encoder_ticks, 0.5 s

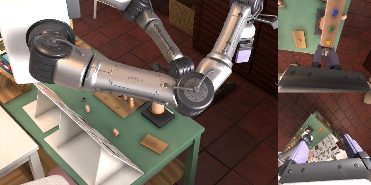R joints 75 21 -56 84 71 -115 54, 591 -122 560, 0 0 -100, 0 -100 0, 94. L joints 53 18 -91 83 60 -89 14, 440 81 189, -15 22 -96, 82 57 0, 17. Torso joints 623. Camera 157 -1083 1350, 9 71 -69, 99 -14 -2
2898,2289,1409,3000,2855,736,2661,94,2654,2258,1012,2988,2727,1038,2203,17,623

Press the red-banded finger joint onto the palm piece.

2897,2289,1409,3001,2855,735,2662,94,2643,2253,1007,2969,2719,1052,2195,0,622
